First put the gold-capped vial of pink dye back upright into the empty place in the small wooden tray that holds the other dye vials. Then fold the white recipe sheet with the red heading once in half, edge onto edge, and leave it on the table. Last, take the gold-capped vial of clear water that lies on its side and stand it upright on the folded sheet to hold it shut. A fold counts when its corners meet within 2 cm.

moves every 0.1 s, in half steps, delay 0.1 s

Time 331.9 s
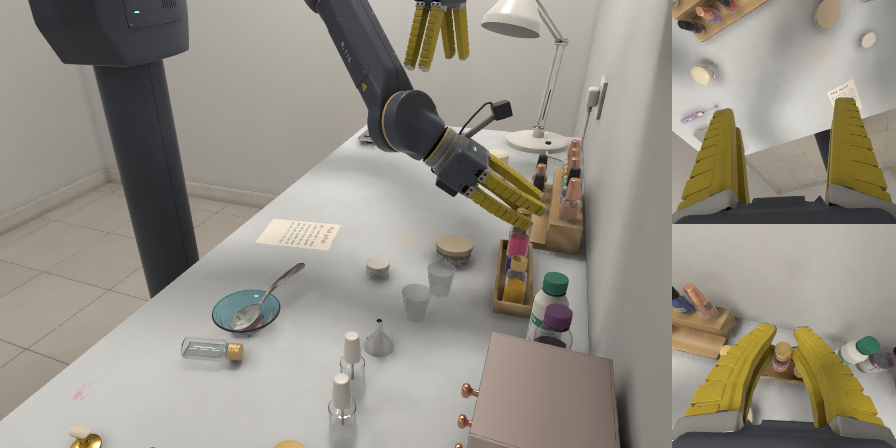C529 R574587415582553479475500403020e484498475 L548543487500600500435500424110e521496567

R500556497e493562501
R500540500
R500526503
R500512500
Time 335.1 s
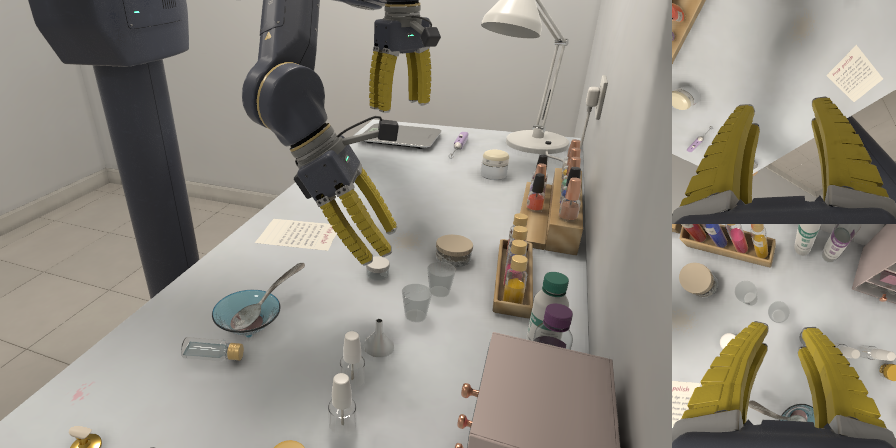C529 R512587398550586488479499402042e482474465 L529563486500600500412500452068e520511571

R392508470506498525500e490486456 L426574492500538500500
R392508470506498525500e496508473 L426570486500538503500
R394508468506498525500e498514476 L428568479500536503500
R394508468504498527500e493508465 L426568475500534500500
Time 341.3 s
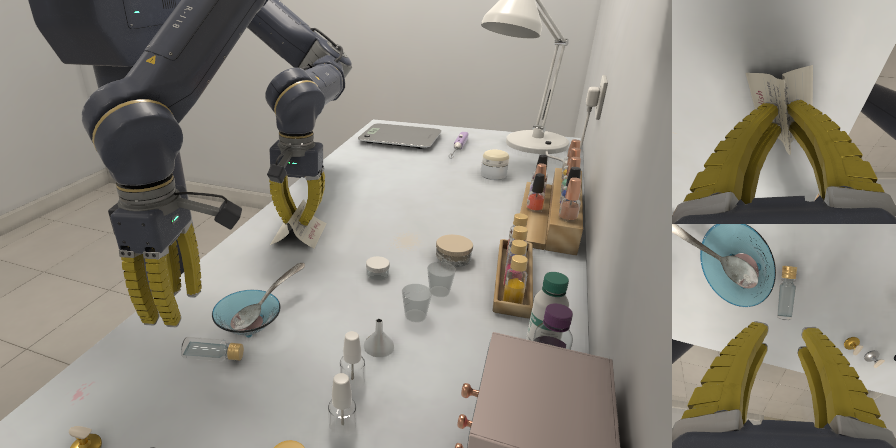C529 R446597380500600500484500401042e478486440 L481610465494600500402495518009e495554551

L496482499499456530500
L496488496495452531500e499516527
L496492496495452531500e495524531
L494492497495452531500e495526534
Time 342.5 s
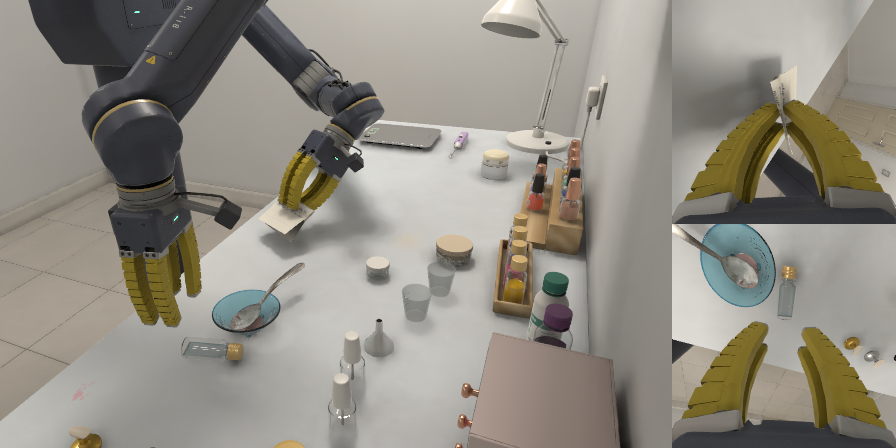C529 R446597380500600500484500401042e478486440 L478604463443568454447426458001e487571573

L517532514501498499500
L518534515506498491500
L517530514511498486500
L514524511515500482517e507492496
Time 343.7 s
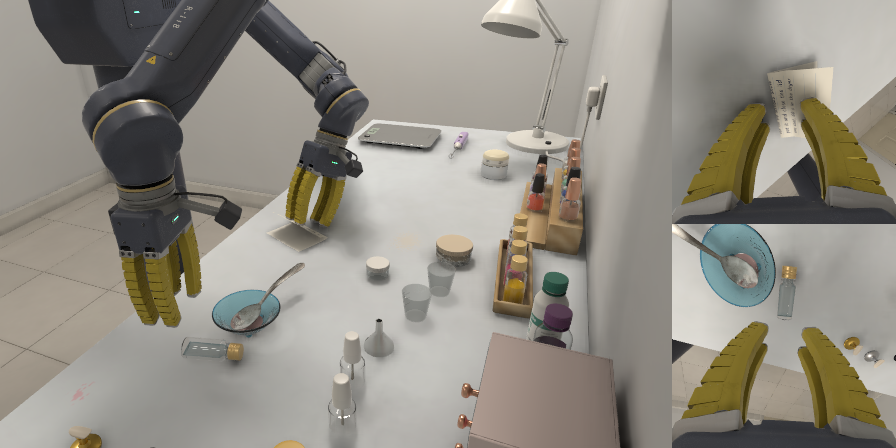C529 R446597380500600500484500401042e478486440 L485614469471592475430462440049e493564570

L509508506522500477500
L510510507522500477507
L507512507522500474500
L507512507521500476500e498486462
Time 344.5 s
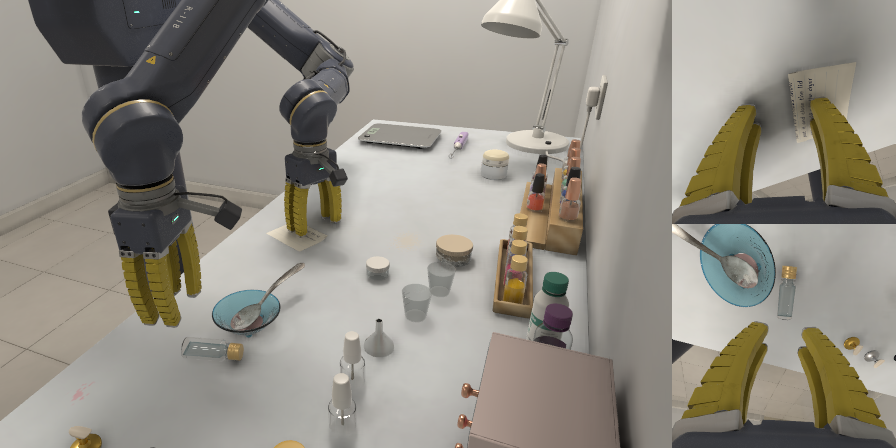C529 R446597380500600500484500401042e478486440 L488617472500600500424500435066e495557558

hold
R501520499e497512494
R500542497500498500500e497532492
R497558497e497548492
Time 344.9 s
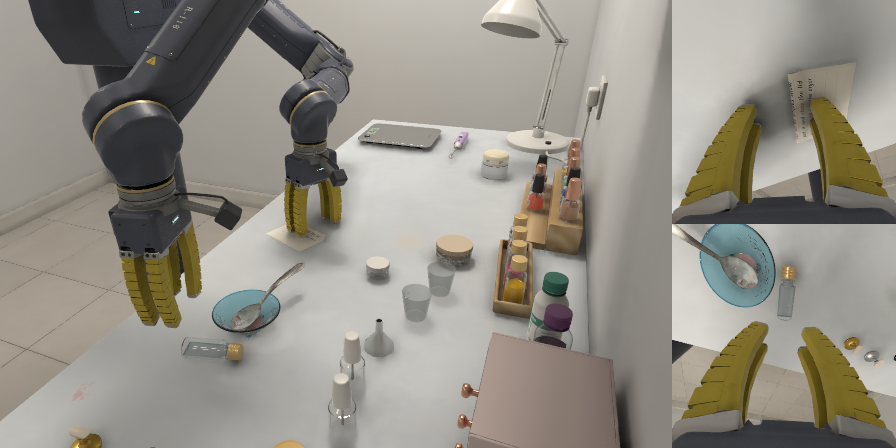C529 R446598379500600500484500401042e478487440 L488617472500600500424500435066e495556557

R499560499
R500554497e500560506
R499544499e502564516
R500536500
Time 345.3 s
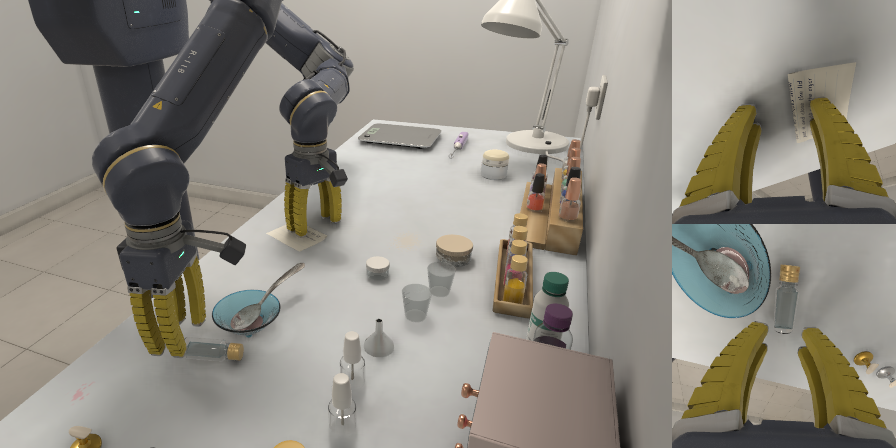C529 R446610379500600500485500401042e477498439 L488617472500600500424500435066e495557558

R501528501
R500516500
hold
hold
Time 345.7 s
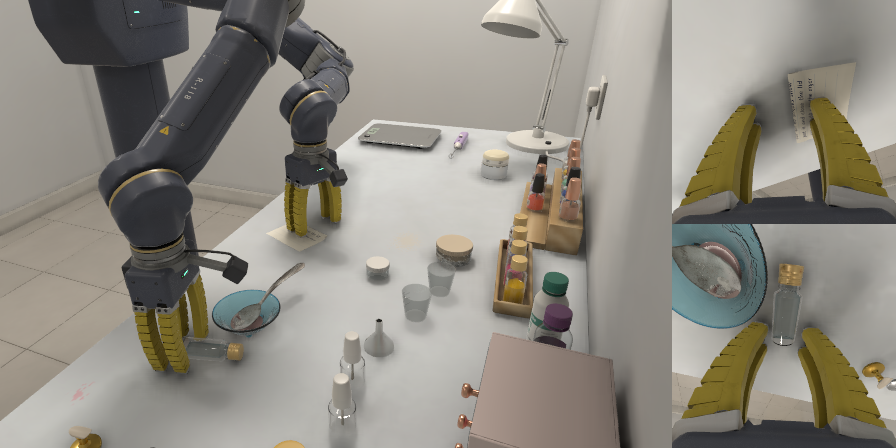C529 R446616379500600500485500401042e477505440 L488617472500600500424500435066e495557558

R499500499500498500474
hold
R500500500
hold
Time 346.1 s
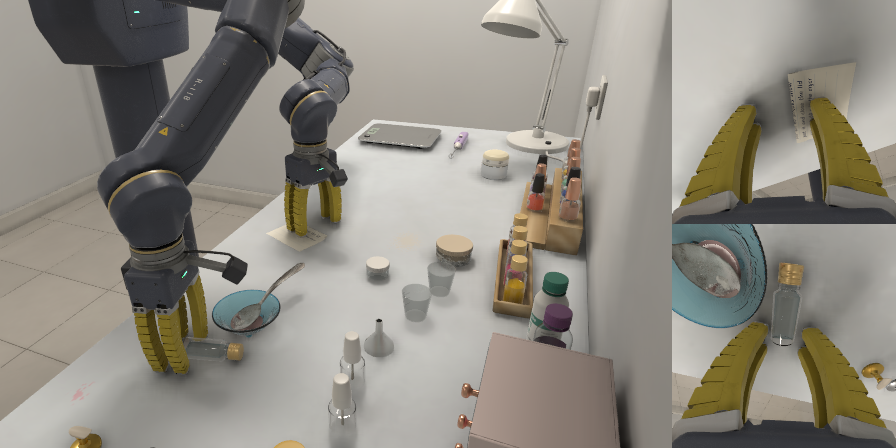C529 R446616379500600500486500401038e477506440 L488617472500600500424500435066e495557558

hold
hold
hold
hold
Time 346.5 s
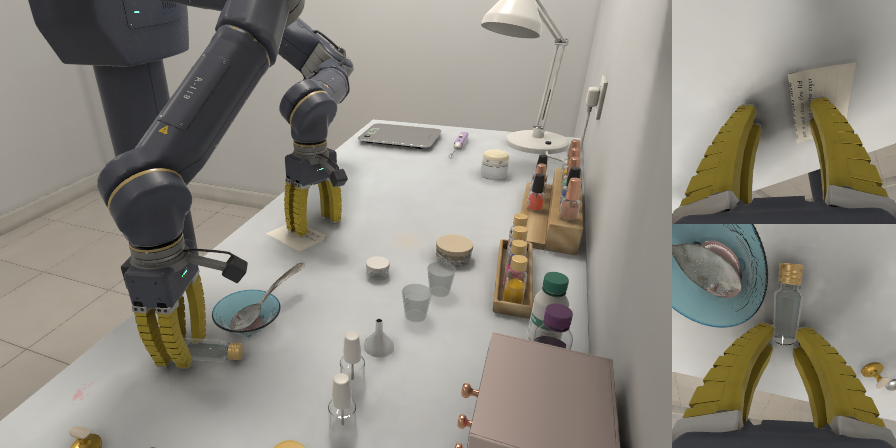C529 R446616379501600500486500401025e477505440 L488617472500600500424500435066e495557558

R482502502
R462502504
R446502509
R446502509
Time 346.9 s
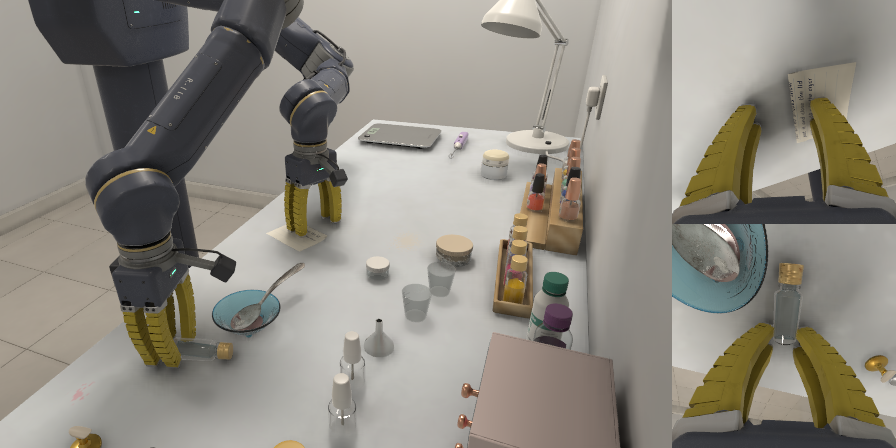C529 R441616379501600500486500401025e476506439 L488617472500600500424500435066e495557558

R451502507
R459502505501502501519e493502482
R476502504e496500487
Re499500496
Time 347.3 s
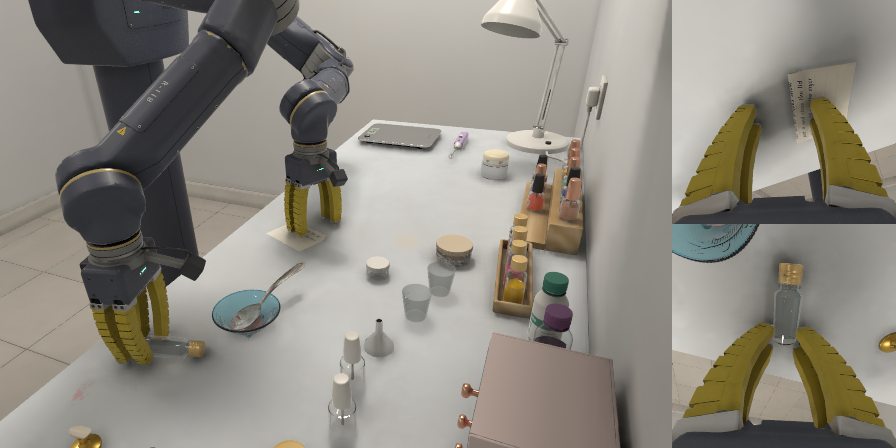C529 R431616381500600500485500401025e475507436 L488617472500600500424500435066e495557558

hold
R500502500
hold
hold
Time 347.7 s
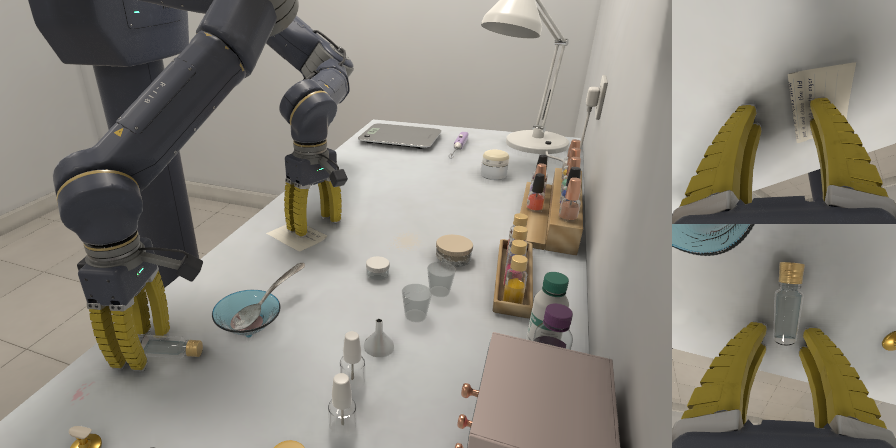C529 R431616381500600500485500401045e475507435 L488617472500600500424500435066e495557558

hold
R507496499500500511500
R513490499503498523500
R518488498504498530500
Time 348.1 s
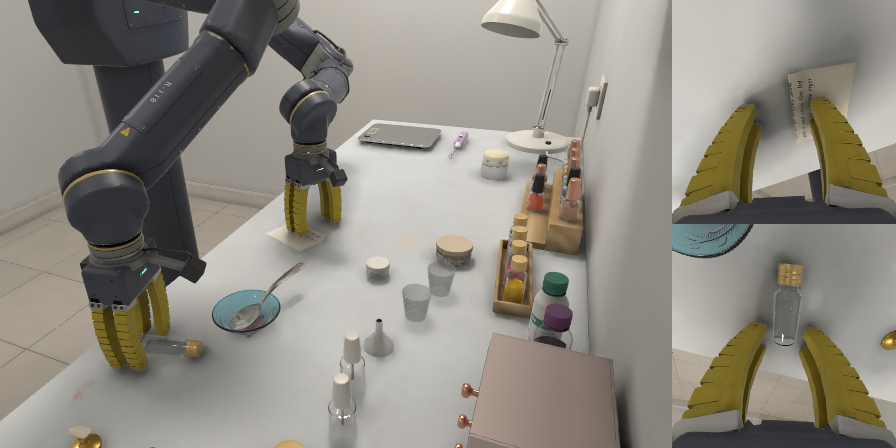C529 R432616381495600501486500401045e475507437 L488617471500600500424500435066e495557558

R516488496504500535500
R517490497504500535500
R517492497504500535500
R514498497504500535500e500534523
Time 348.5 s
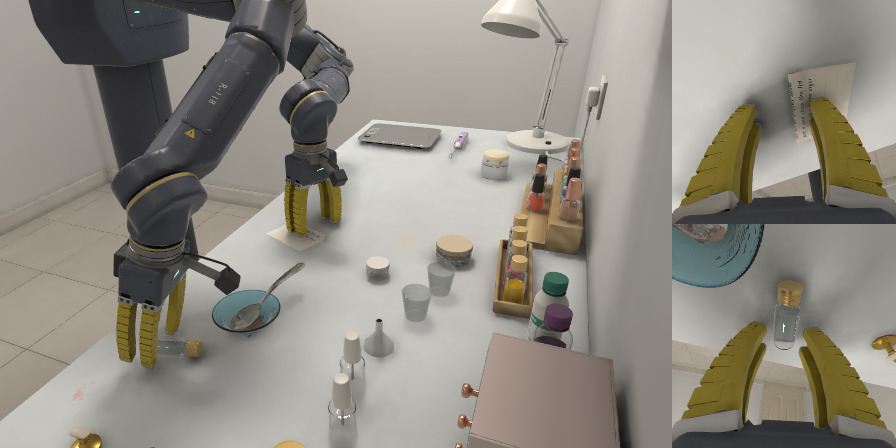C529 R435613380471596504486500401045e478510445 L488617472500600500424500435066e495556557

R516500498504500535500
R514502497504500535500
R513504499504500535500
R513504499504500530500
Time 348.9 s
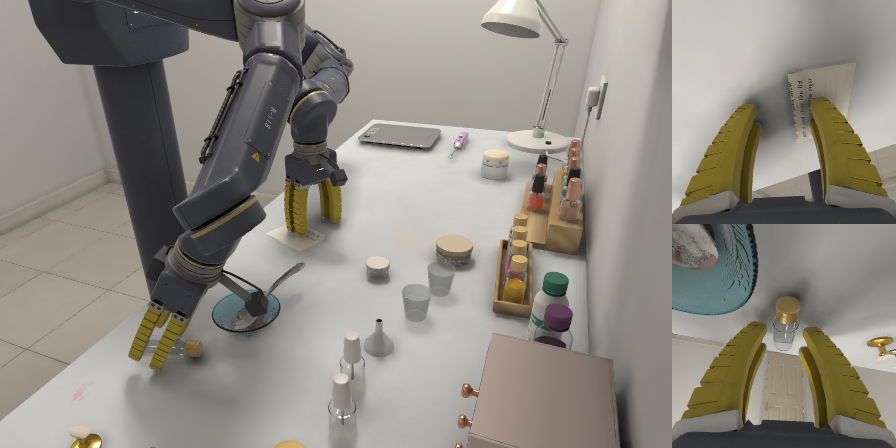C529 R438613380448585508486500401045e477518449 L488617472500600500424500435066e495556557

R510502499503500523500
R504502499501500513500
hold
hold
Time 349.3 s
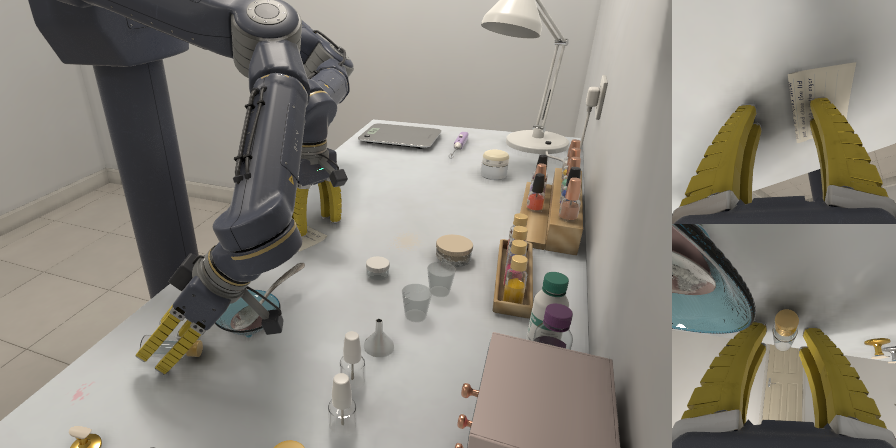C529 R440614380436576509486500401045e475525449 L488617472500600500424500435066e495556558

R500500500500500500468
hold
hold
hold
hold
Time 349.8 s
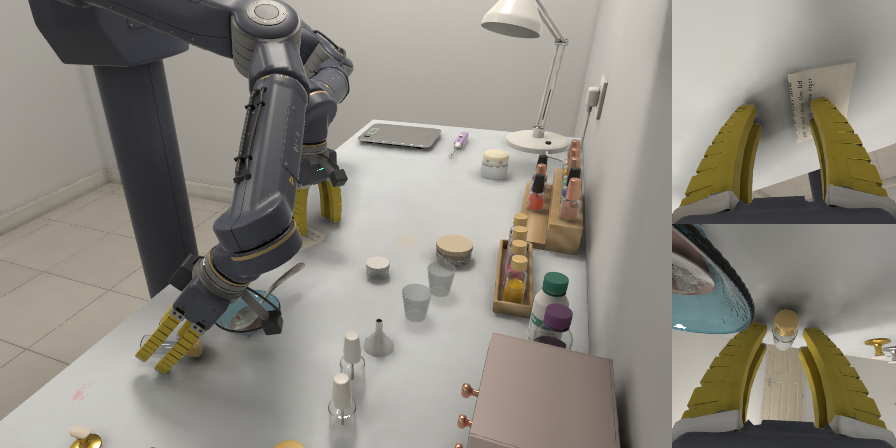C529 R440614380436576509486500401042e475525449 L488617472500600500424500435066e495556558

hold
hold
hold
hold
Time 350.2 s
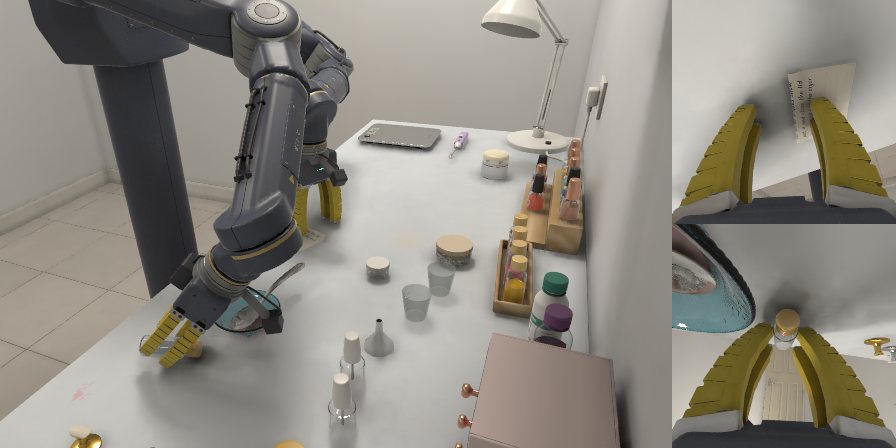C529 R440613380436576509486500401025e475525449 L488617472500600500424500435066e495556558

R497502500
hold
hold
hold
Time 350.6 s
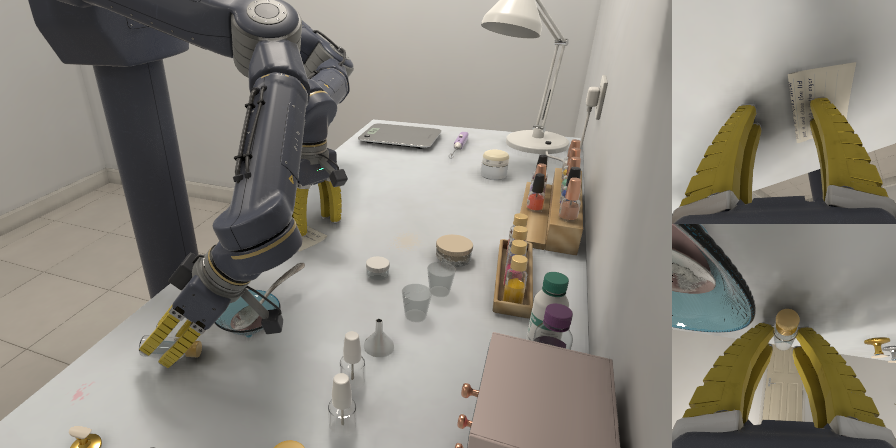C529 R440613380436576509486500401025e475525449 L488617472500600500424500435066e495557558

R500480500501498496500
R500454500500496492500
R503424503498496484500e527422518
R504412510500494480500e528400522
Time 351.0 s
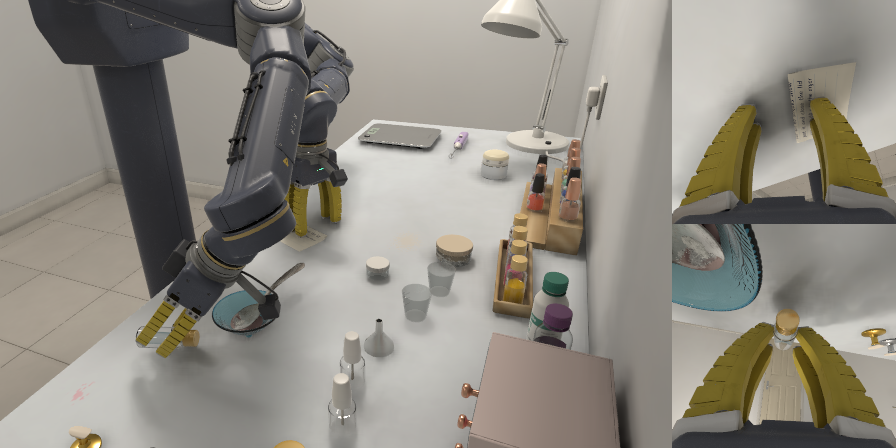C529 R440607380440579508488500401025e477521450 L488617472500600500424500435066e495556558

R510420530503488472500e526388531
R519440555508482463500
R523464571511480457500
R526484576514480457500
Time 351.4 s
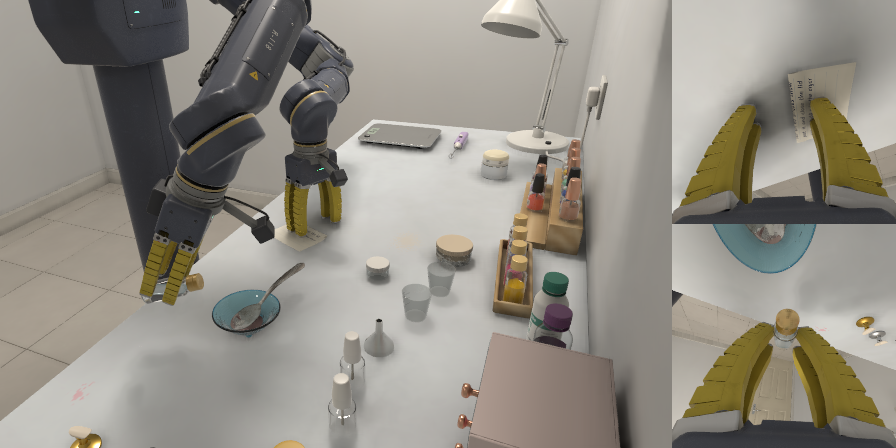C529 R443592388460591505498505400025e482498457 L488617472500600500424500435066e495556557

R527494580514480457500
R529494582515478456500e493412493
R526494582514478455500e486418477
R525494580517480455500e484430468
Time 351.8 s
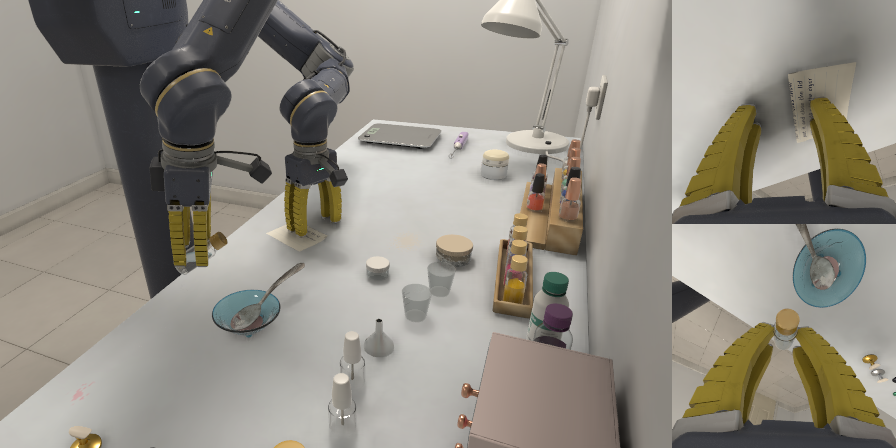C529 R448591405489599510517512402025e482479460 L488617472500600500424500435066e495556557

R526494582515480456500e483446463
R526494582515478456500e488470469
R526494582515478453500e497500483
R526494582515478453500e503522489
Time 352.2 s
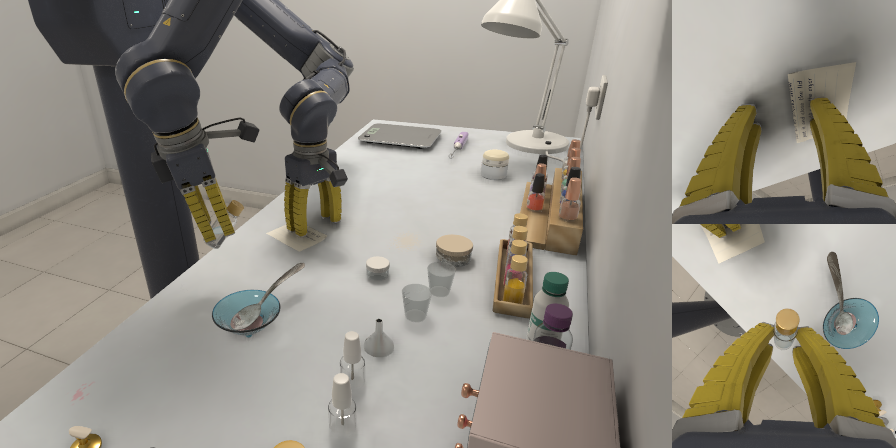C529 R454589422518596520536513408025e480468455 L488617472500600500424500435066e495557558

R527494580515478453500e504532487
R529494582515478453500e504540484
R532498582517478455500e504552490
R534506582518480456500e508566500
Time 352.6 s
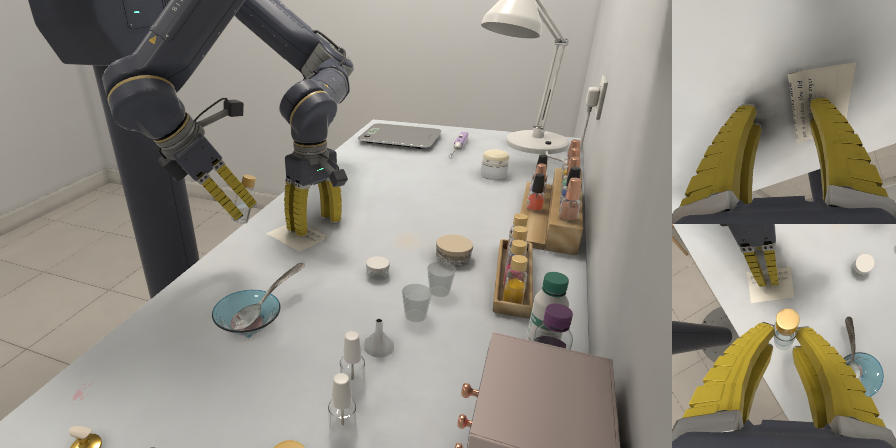C529 R459588440543584534554506416025e480474454 L488617472500600500424500435066e495556558

R543524576517482463500e513584527
R549538568515486470500e513590549
R543538551511490480500e509574548
R530530530508496489500e503550534
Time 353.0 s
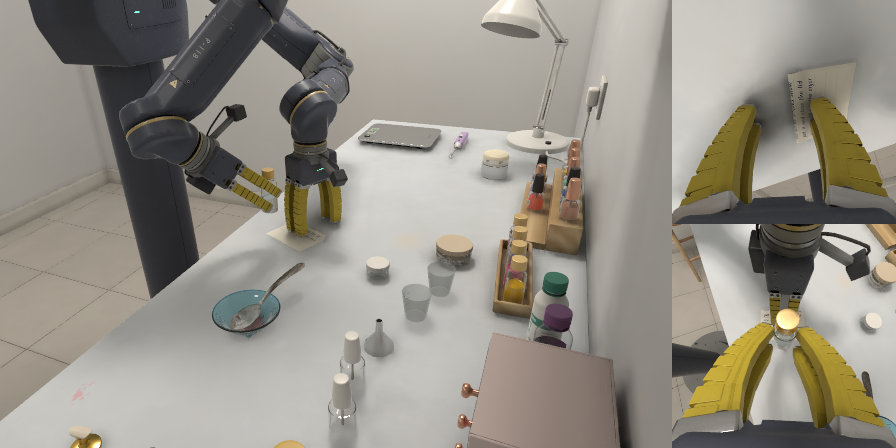C529 R469594456557566548565500424025e483493463 L488617472500600500424500435066e495556557

R517516514
R506506506
hold
hold
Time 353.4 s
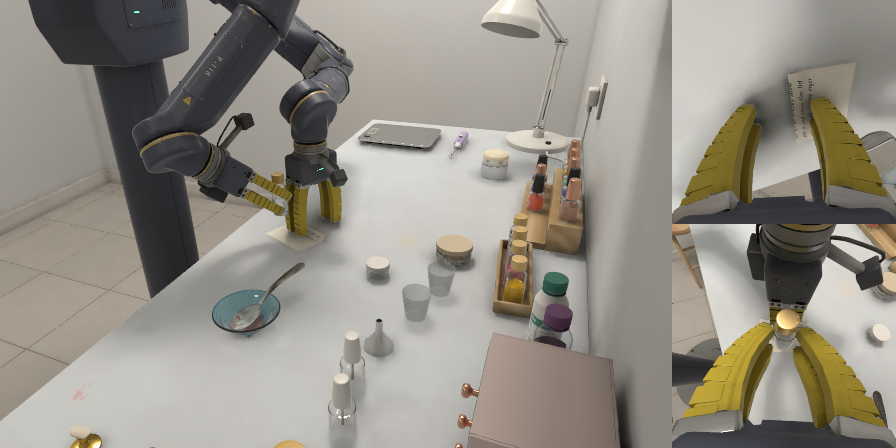C529 R471596457558564550565500424025e484496465 L488617472500600500424500435066e495556557

R507518504500498500500
R513536510
R511546511500500500500
R506546506
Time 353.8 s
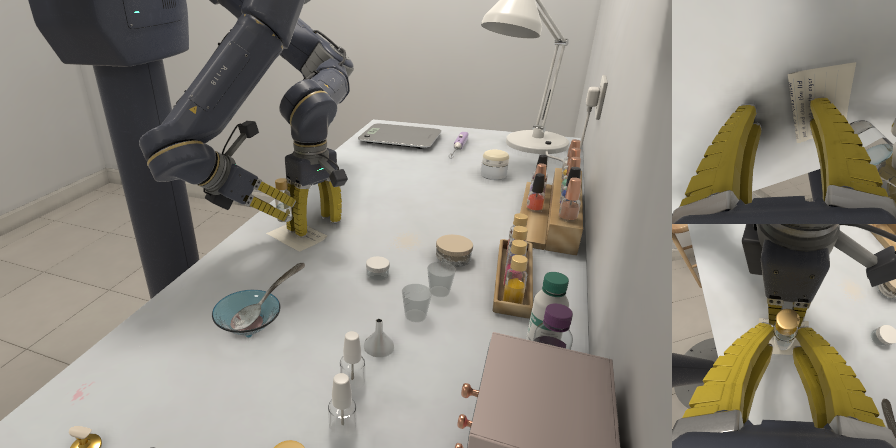C529 R473601459558564551566500425025e484499467 L488617472500600500424500435066e495556558

R503540503
R501532501 L500502500
R500526500 L500496500
R500520500 L500488500
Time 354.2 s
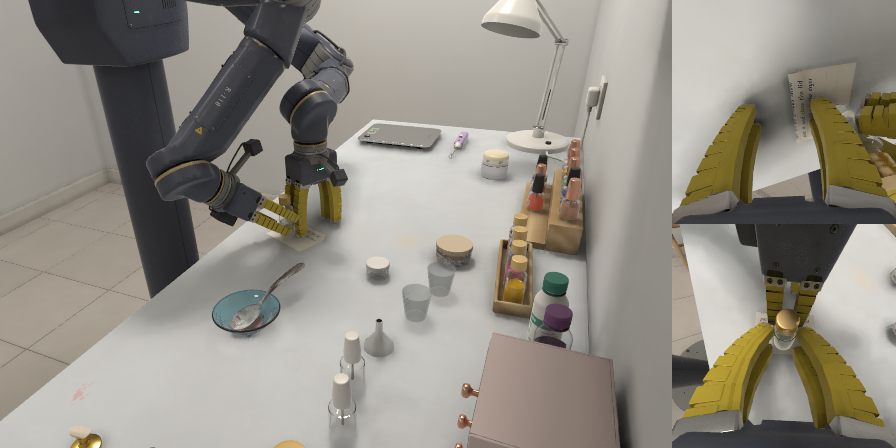C529 R474609459558564550566500424025e483507469 L488617472500600500424500435066e495556558

R500510500 L503476503
L506470506
L507480504
R500500500 L503494503
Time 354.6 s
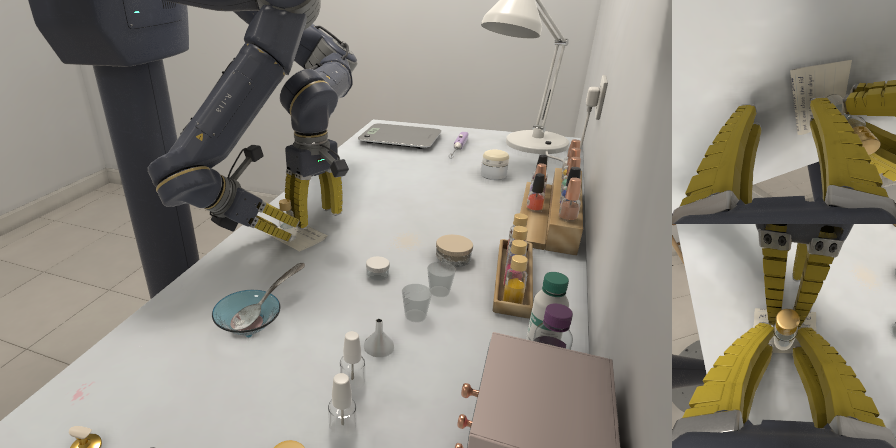C529 R474611459558564550565500424025e482509469 L489612472500600500424500435066e498554558

hold
hold
R500500500500500500523 L514490511
L528480525
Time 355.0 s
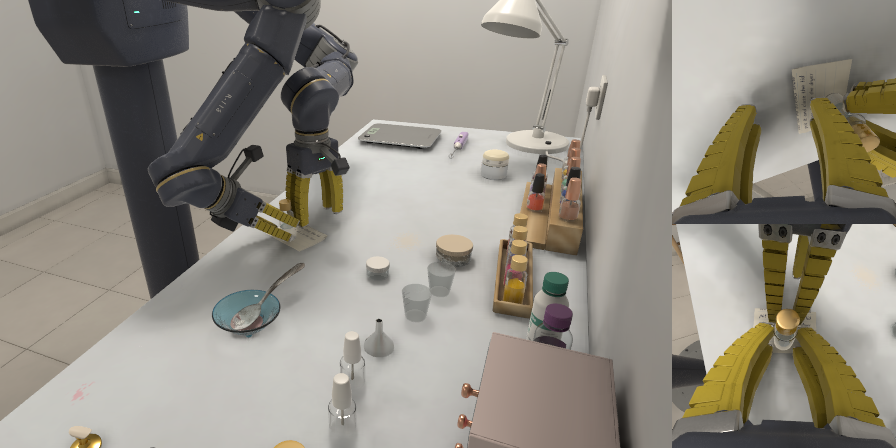C529 R474611459558564550565500424025e482509469 L489612473500600500424500435066e498553558

L541474535
L543472536
L544472538
R499498499 L544470538
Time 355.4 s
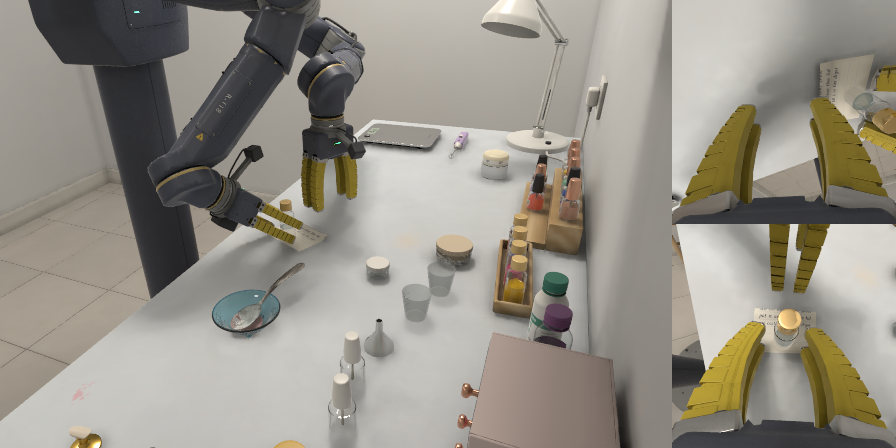C529 R474611459558564550565500424049e482509469 L498606480500600500424500435066e503549565

R490484493 L544472538e519482538
R480470483 L543472536e517484537
R473458476 L537476534
R469450472 L530480527
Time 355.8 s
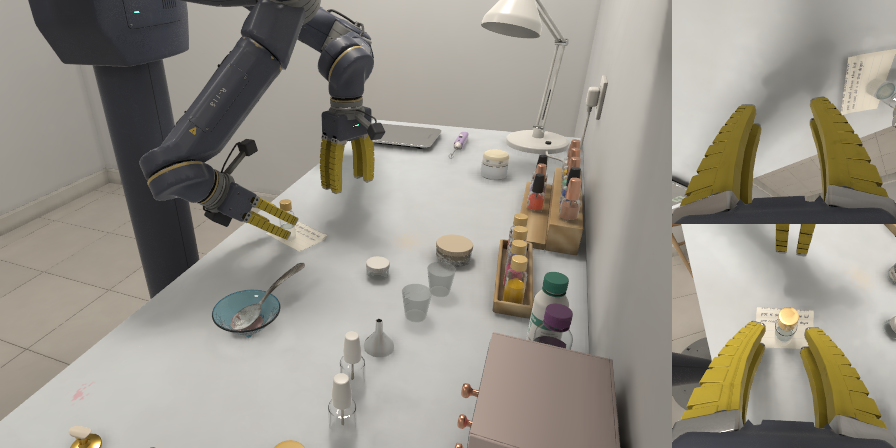C529 R471606457558564550565500424049e483507466 L507600488500600500424500435066e507545573

R467434471 L517490514
R466422469 L507496504
R467418471e493434453
R470422473e494444469 L500500500
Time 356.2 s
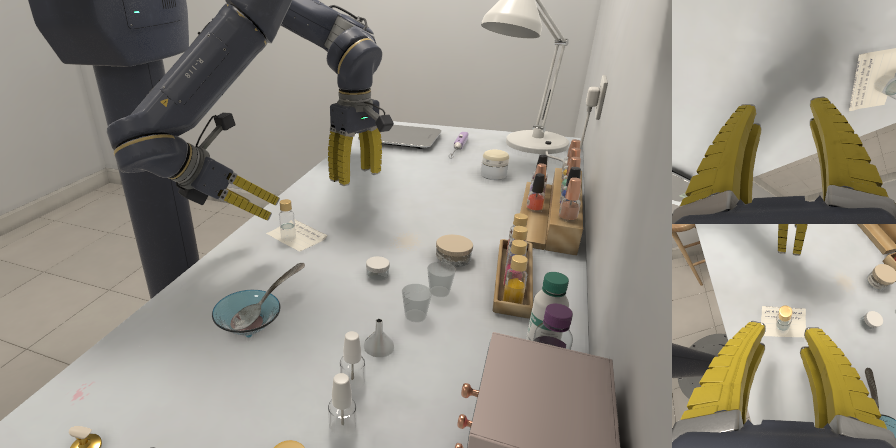C529 R463590450558565549565500424049e482492454 L510598490500600500424500435066e509543577

R477438480e493456476
R483458486
R491480492
R497494497
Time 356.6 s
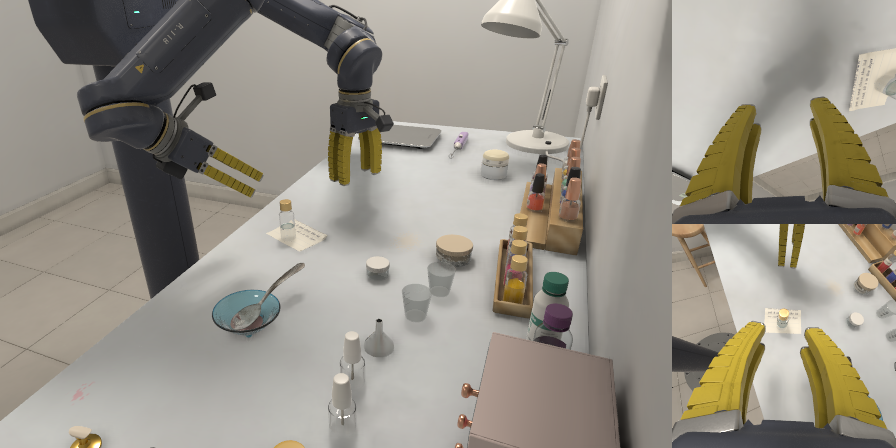C529 R459580447558565550565500424049e481485450 L510598490500600500424500435066e509543577

hold
hold
hold
hold
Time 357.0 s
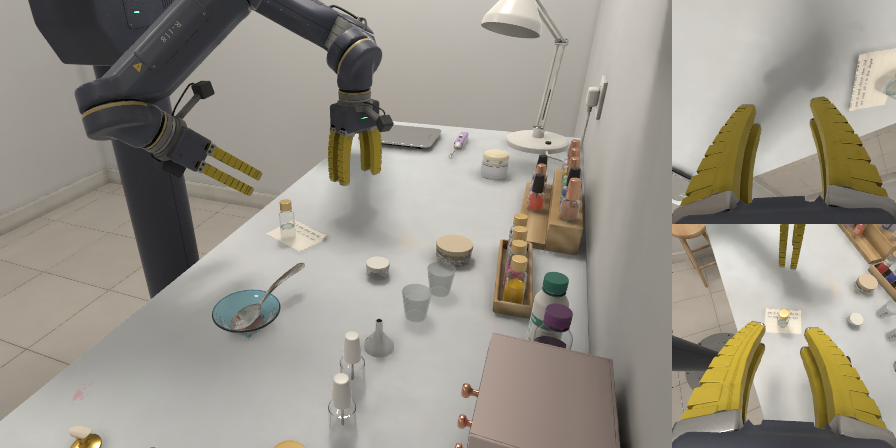C529 R459580447558564550565500424049e481485450 L510598490500600500424500435066e509543577

hold
hold
hold
hold
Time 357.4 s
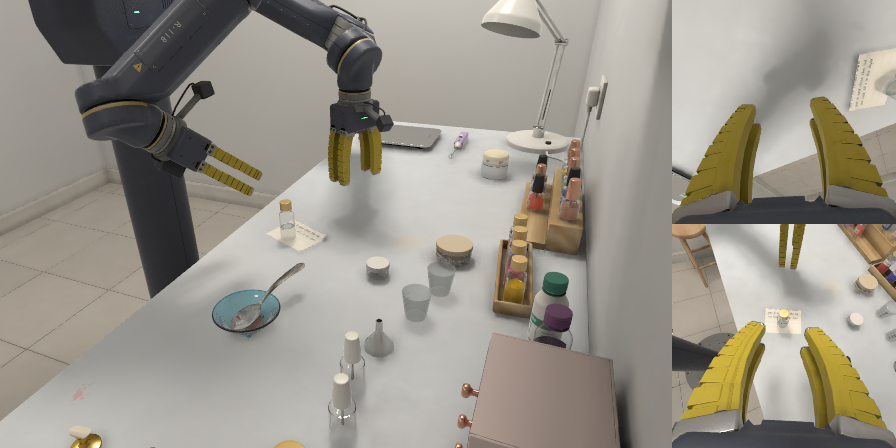C529 R459580447558564550565500424049e481485450 L510598490500600500424500435066e509543577

done
